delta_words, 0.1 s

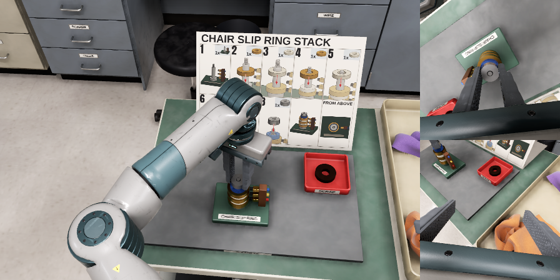R 418 822 458, -52 67 53, 82 23 52, 128. L 22 887 595, 0 100 0, -87 0 50, 30. Camera 1013, -4 78 63, 100 5 0

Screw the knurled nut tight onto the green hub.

R right 0 tipaway 0 L left 1 cw 1 close 11
